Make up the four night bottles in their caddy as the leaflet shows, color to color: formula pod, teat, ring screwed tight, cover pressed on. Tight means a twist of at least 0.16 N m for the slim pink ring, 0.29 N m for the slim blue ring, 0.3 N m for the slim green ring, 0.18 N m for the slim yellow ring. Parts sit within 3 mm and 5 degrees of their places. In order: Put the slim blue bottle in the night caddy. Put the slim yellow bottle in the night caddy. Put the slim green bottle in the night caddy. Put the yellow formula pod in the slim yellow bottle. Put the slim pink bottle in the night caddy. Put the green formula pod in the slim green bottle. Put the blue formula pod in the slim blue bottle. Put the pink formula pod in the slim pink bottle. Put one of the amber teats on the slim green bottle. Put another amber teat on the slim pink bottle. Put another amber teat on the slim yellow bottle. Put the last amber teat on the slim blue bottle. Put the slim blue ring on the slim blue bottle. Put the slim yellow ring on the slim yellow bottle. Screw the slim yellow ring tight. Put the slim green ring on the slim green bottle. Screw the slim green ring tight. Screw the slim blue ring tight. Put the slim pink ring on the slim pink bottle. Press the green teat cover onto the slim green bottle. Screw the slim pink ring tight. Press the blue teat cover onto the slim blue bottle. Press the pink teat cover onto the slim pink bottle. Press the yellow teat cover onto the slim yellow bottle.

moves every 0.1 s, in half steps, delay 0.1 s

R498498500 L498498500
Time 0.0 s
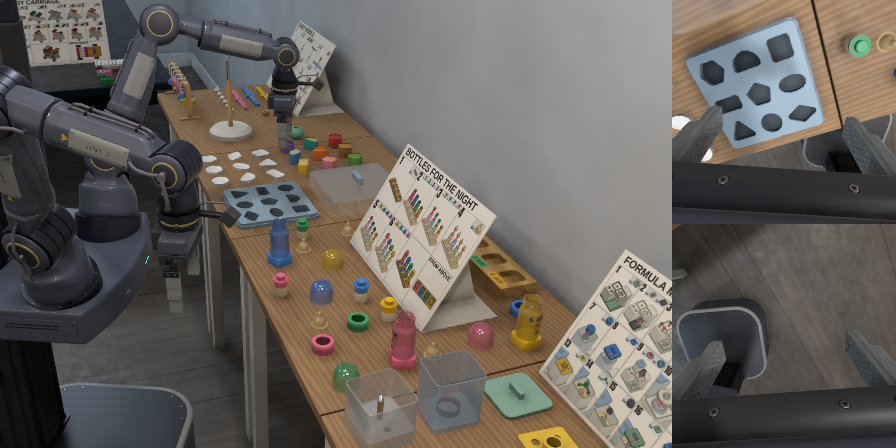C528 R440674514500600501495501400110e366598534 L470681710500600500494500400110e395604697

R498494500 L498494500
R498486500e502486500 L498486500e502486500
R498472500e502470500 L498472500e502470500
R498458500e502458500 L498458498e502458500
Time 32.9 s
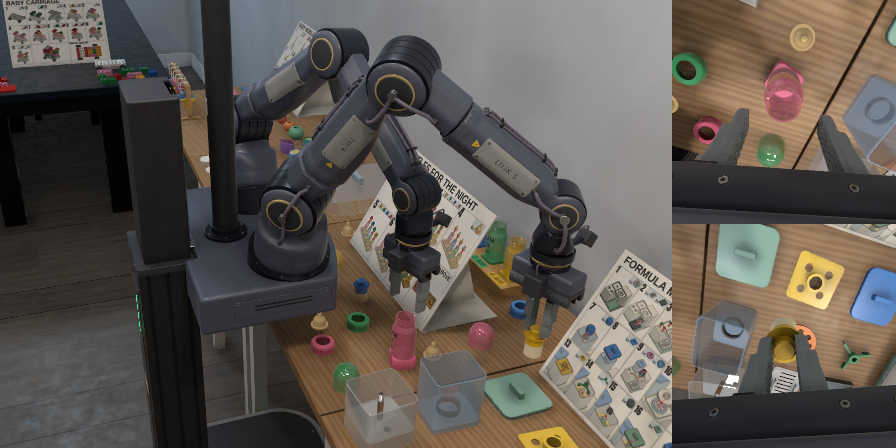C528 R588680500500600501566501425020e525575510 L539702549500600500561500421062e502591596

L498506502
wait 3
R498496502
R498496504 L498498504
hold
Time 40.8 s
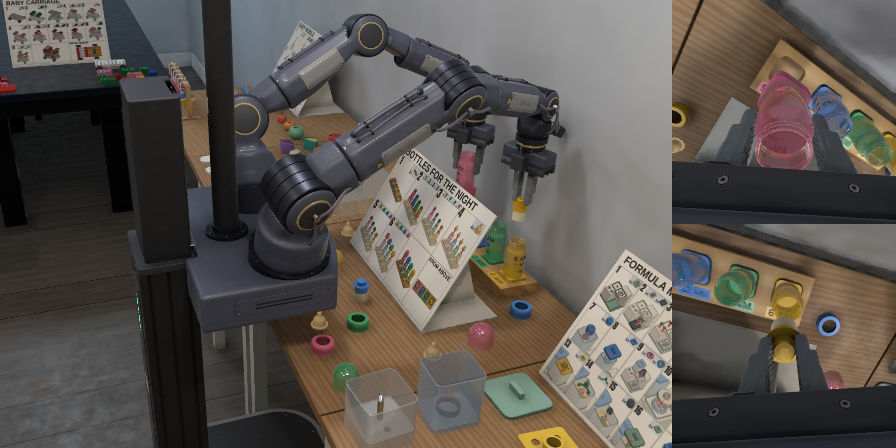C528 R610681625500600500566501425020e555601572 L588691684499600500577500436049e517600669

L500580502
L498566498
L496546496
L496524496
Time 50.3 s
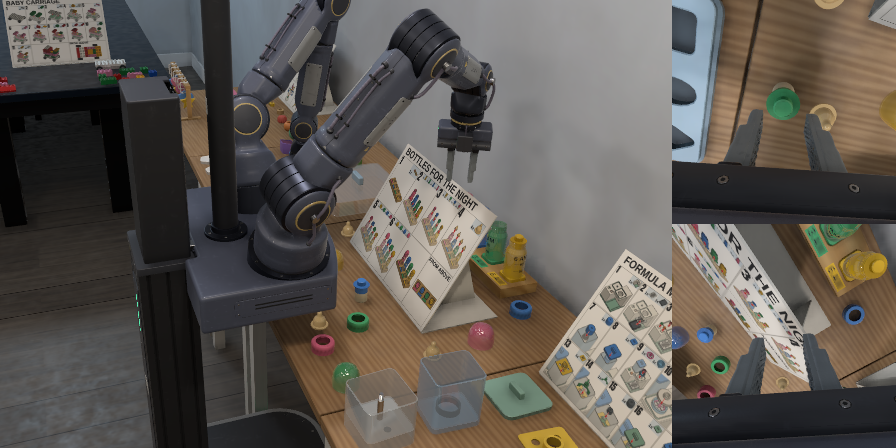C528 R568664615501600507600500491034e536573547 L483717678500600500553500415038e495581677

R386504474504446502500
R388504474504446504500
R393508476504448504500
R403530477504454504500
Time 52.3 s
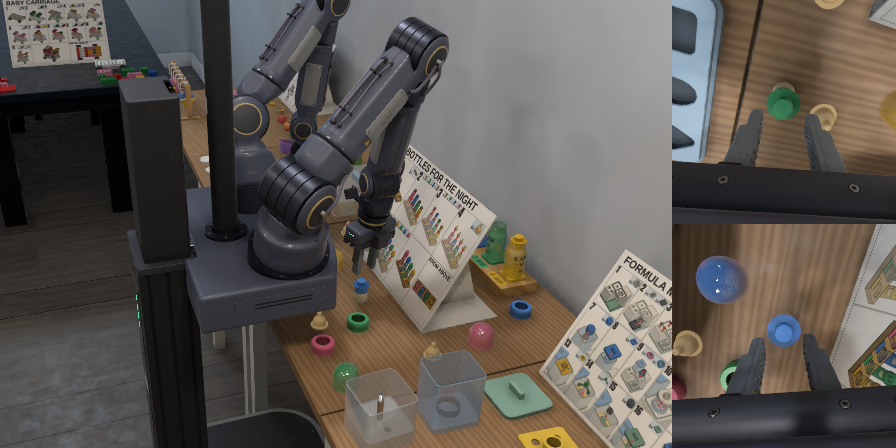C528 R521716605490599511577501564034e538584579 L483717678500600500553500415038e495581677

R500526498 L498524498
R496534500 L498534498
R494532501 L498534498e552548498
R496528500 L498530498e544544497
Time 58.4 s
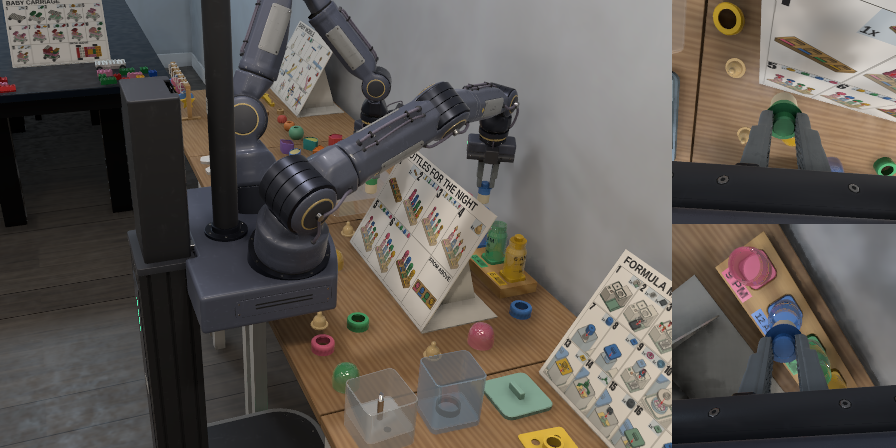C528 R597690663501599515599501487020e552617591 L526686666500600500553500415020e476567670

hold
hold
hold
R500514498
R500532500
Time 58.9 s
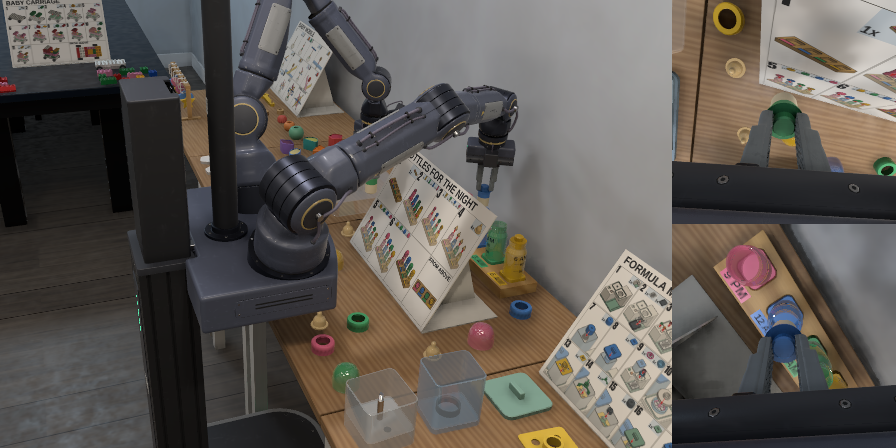C528 R597691663501599515599501487020e553618591 L526686666500600500553500415020e476567670

R498544500
R496544500
R498542500502500498500
R498540500502500500515
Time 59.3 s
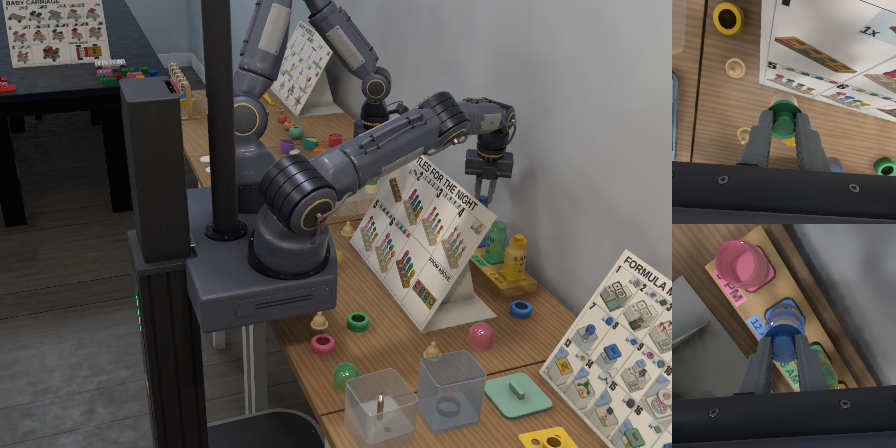C528 R597701664501599515599501487020e553622592 L526686666500600500553500415020e476567670

R500522500
R500508498500500500500
hold
hold
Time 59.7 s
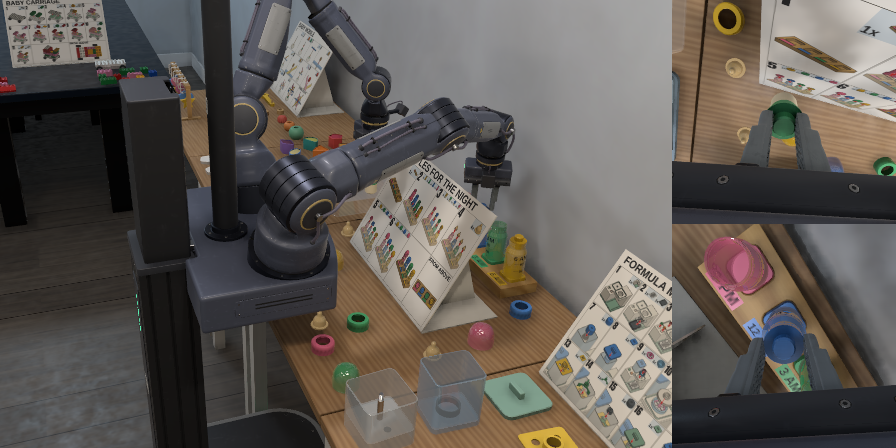C528 R597705664501599515599501487035e554625593 L526686666500600500553500415020e476567670

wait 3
L498494498
L500474500
R498498498 L502450500
R498490500 L506422497
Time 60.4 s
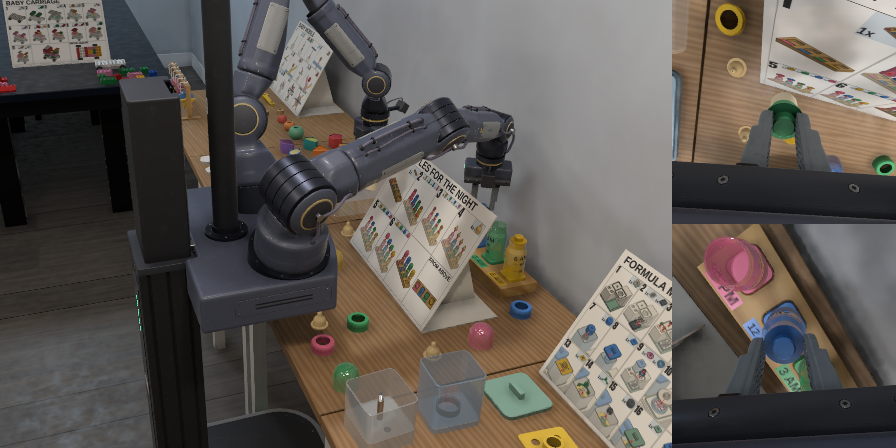C528 R597705664501599515599501487035e553625593 L527682666500600500553500415020e474566670

R498482498 L513402492
R499466492 L529396485
R500456478 L544410479500502502500
R506456449 L570434478
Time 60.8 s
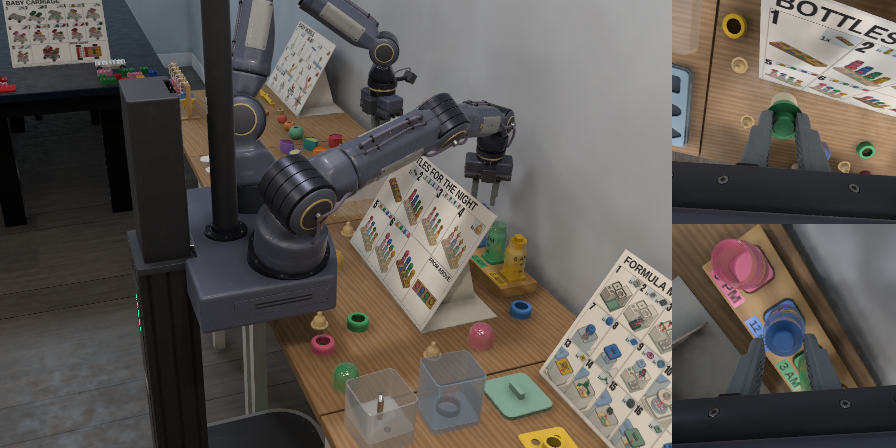C528 R597700663501599515599501487035e553623592 L531663664501600500553500415020e464563668

R514462422 L592458476
R518468403 L604482474500502500500
R519472397 L608496472
R521474395e517460414 L604500472
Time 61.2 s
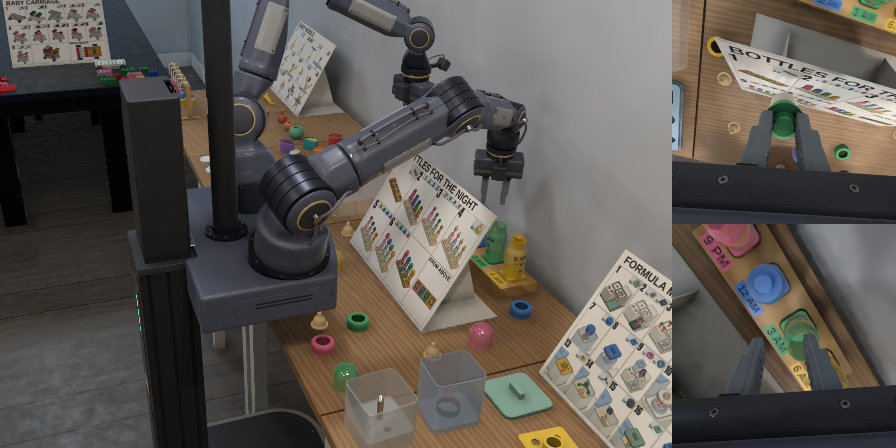C528 R600693647502599515599500487035e557610579 L550655660499600500552500415020e476566666

R521476397 L600498473
R519476399 L599496471500502498500
R517478398 L603498468
R516480394 L605498468502502498500
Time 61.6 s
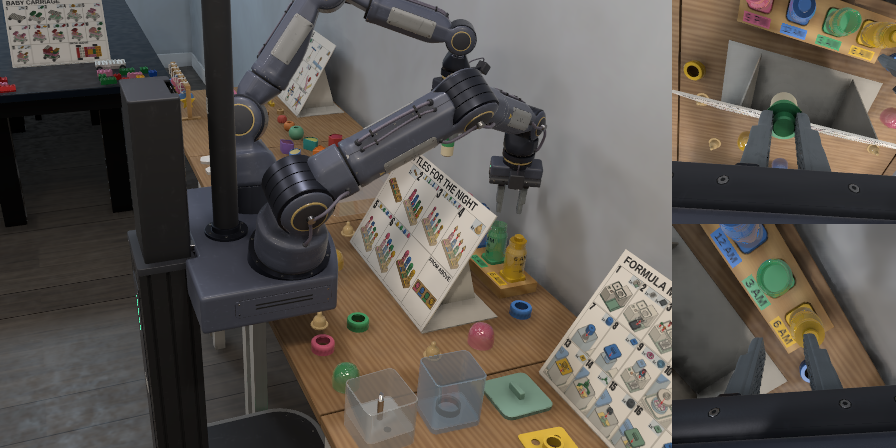C528 R604688625502599515599500487035e558601561 L572655654499600500551500414020e495574662

R516482390 L607502470502502498500
R518480389 L600518473500502498500
R519480395 L584540479
R518482403 L563564485
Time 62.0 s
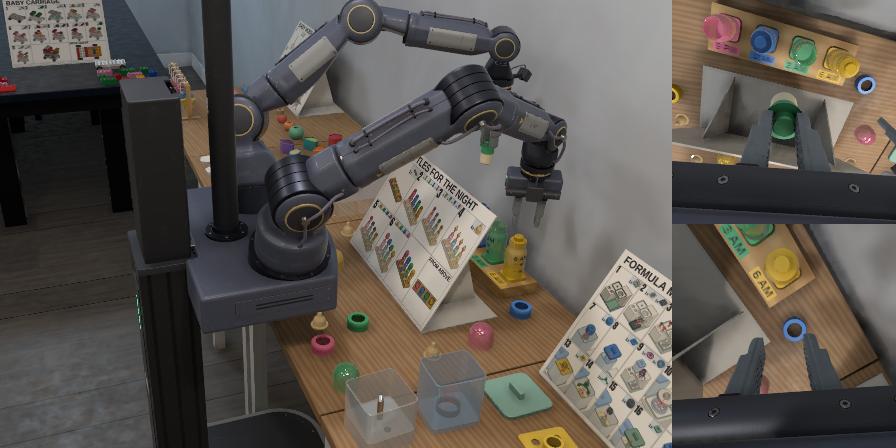C528 R609684602502599516599500487035e556595545 L594657647499600500550500413020e514589654

R513484414 L545580491
R507486435 L527586493
R503488457 L515588494500502498500
R500492480 L508586495
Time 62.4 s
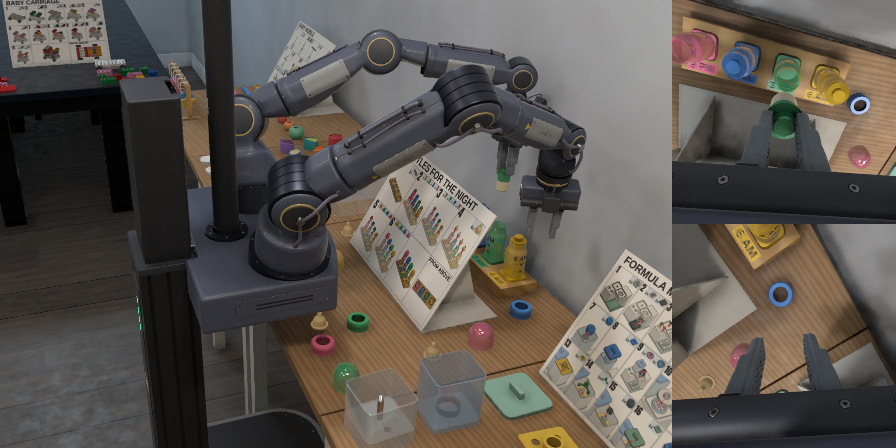C528 R611681586501599515599501487035e553592534 L604675645500600500550500413020e525604650

L504582500
R498498500 L500566502
L496544502
L496522500
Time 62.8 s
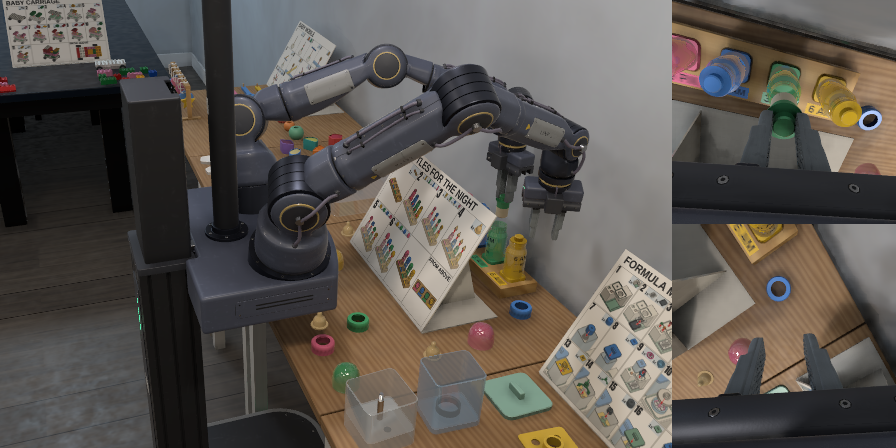C528 R612681584501599515599501487035e553591532 L605690644500600500549500413020e528612650

hold
hold
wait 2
L496498502
R496498502 L494498503
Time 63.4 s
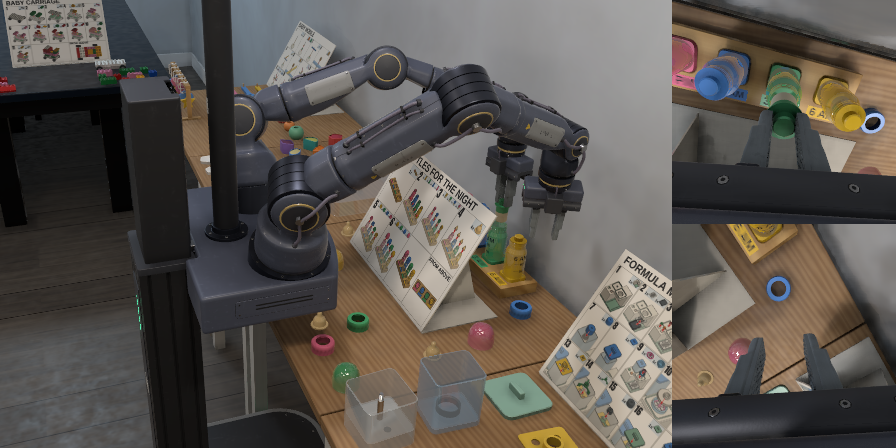C528 R612681584501599515599501487035e553591532 L605692644500600500549500413020e529613650

hold
L496496502
hold
hold
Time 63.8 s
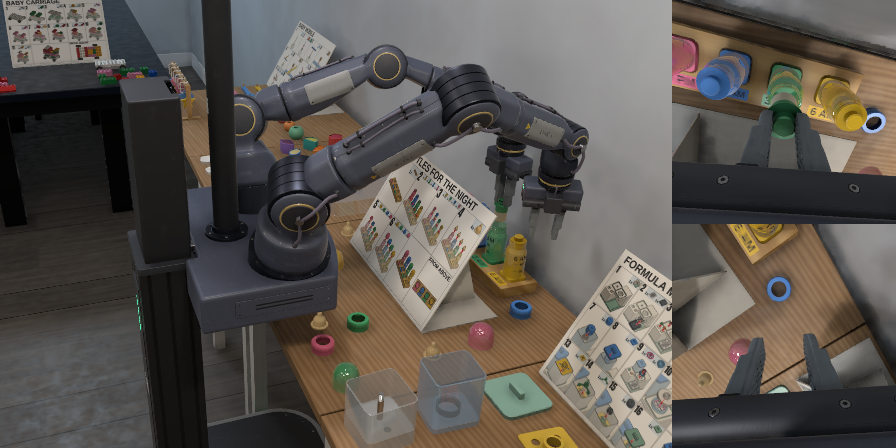C528 R611681584501599515599501487035e553591532 L604692645500600500549500413020e529612650

R483506492 L498516496
R466518482 L497532492
R444530470 L497542494
R427538462 L498544498
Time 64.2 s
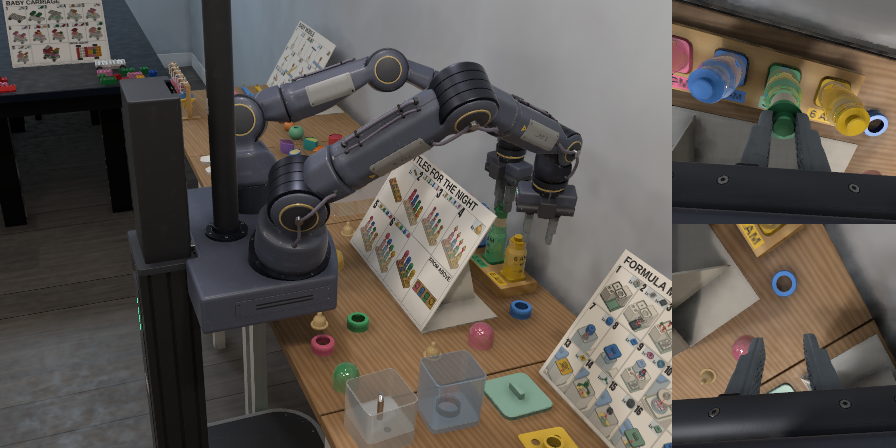C528 R607683582501599515599501487035e551590531 L604697644500600500549500413020e529614650

R419542455e474482463 L498544502
R421542454 L498536502500500500514
R421542454 L498520502
R421544454
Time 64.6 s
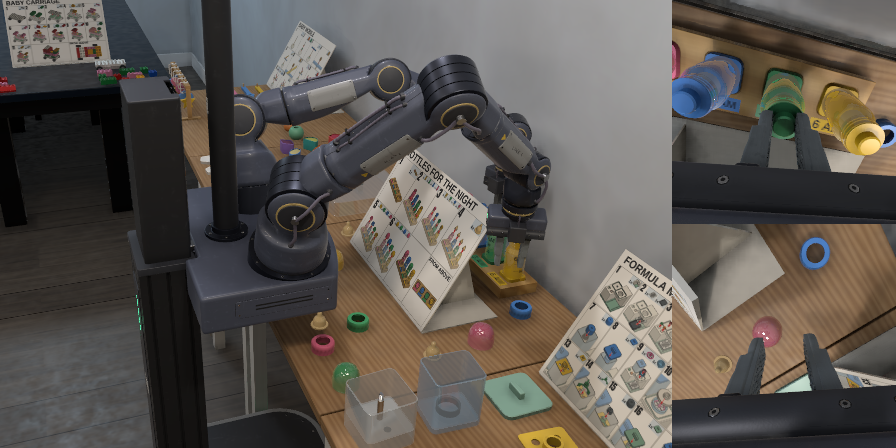C528 R591693572502599515599500487035e545586523 L605705644500600500549500413020e531619649

R421544454
R416546453
R416542453
R423540454
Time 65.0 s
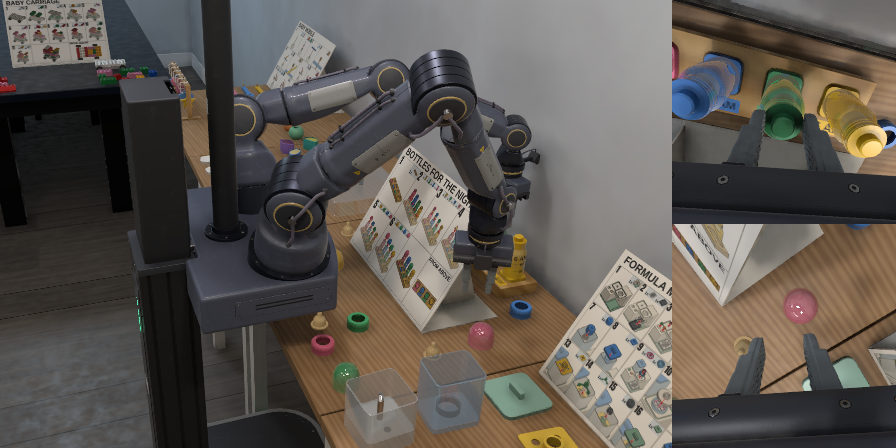C528 R574703562501599515599501487035e541583519 L605705644500600500549500413034e531620649

R427538456
R433536461
R446528470 L496492500
R464520482 L496482500
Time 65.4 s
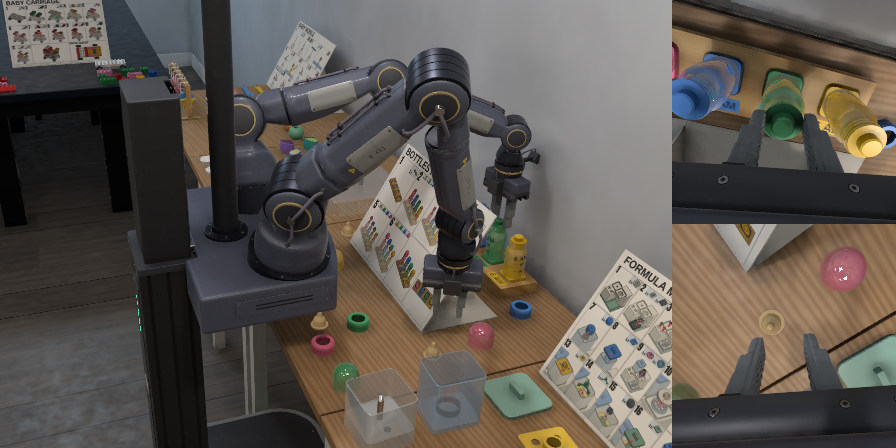C528 R559711554501599515599501487035e539582518 L605705644500600500549500413034e531620649

R481510490 L498462498
R492502497 L496444498
L496422498
L492410497
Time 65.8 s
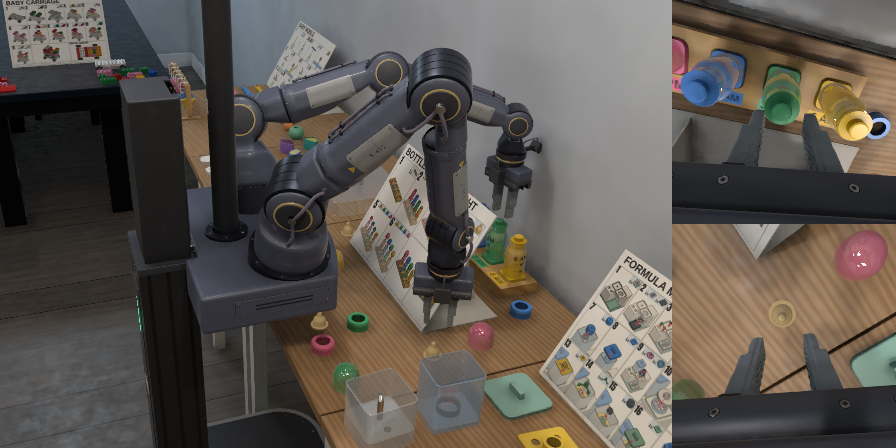C528 R556713552501599515599501487035e540582519 L604696644500600500549500413034e530616649

L483400494
L473400493e473442507
L462402484e464434506
L451414471e460428500
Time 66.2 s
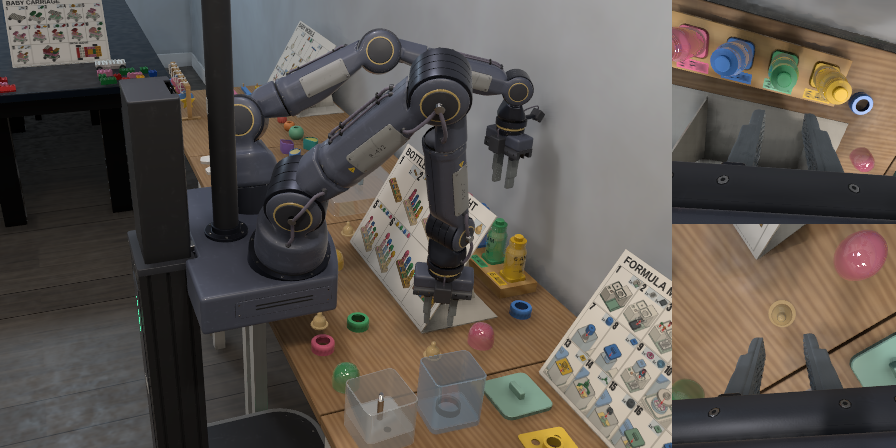C528 R556713552501599515599501487035e540582519 L601676642500600500549500413034e525604650

L430440453e449422498
L413466443
L403488440
L403496444
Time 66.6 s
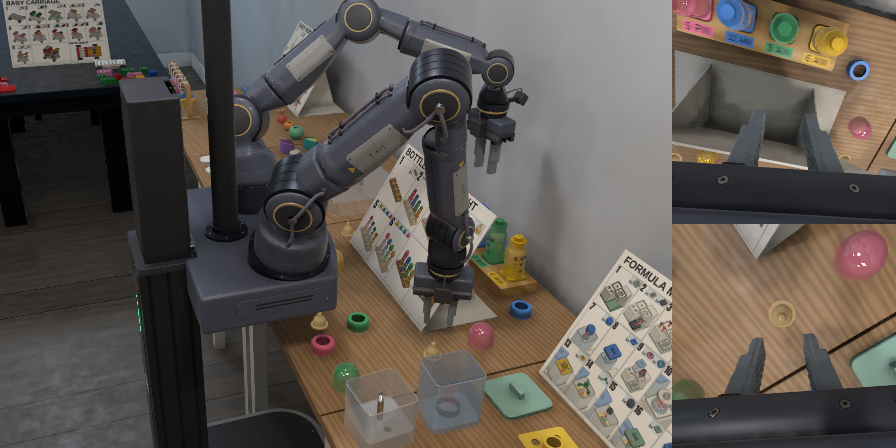C528 R556713552501599515599501487035e540582519 L586665632500600500549500413034e514587650

L401502443
L397502441
L395500441
L397500443
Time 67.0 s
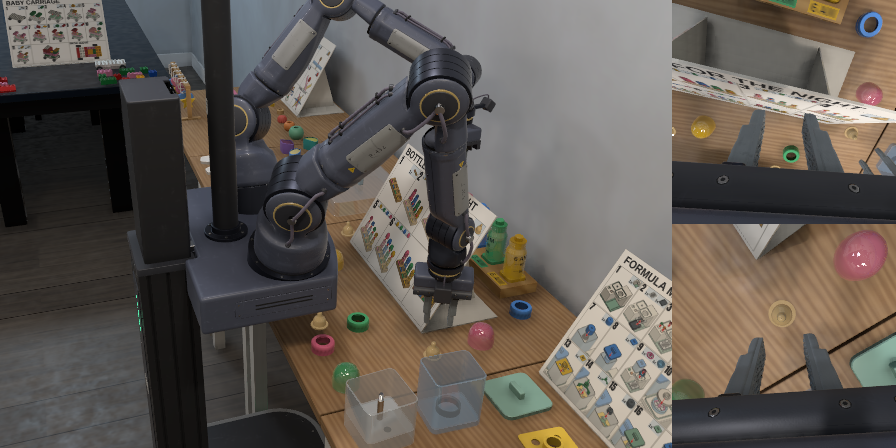C528 R556713552501599515599501487035e540582519 L565666619500600500549500413034e501575648

L397502445
L400502447
L397504443
L397508441
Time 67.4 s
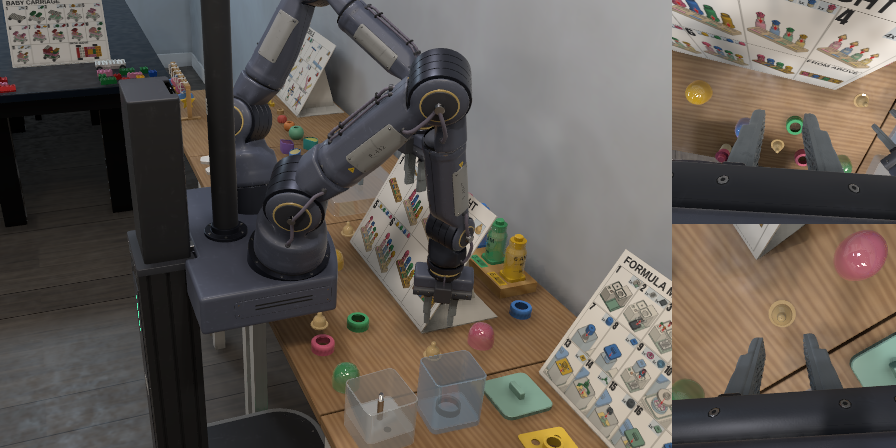C528 R556713552501599515599501487035e540582519 L543666607500600500549500413034e489567645

L401520445
L410536450
L425560458
L446580468
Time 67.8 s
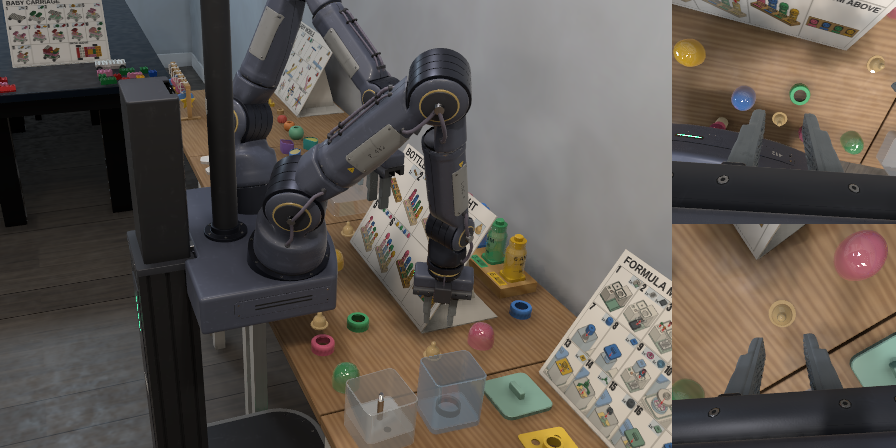C528 R556713552501599515599501487035e540582519 L524672596500600500549500413034e482563640

L463590478
L472594487500500500500e550530444
L481592494e552536444
L488590499e550542444
